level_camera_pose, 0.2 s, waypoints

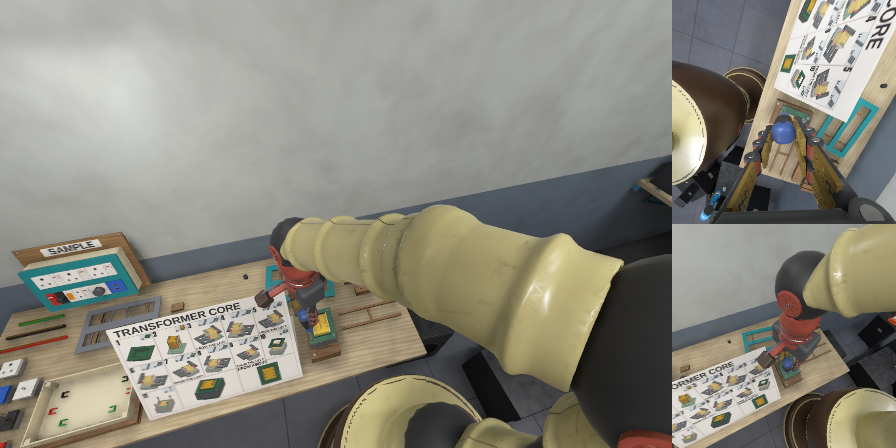R -67 642 279, 0 100 -1, -61 0 79, 31. Base. Camera 1687, 0 75 66, 100 0 0
R483661320500600499439500579031 B500500500

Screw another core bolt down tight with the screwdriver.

R483661320499600500483500598025
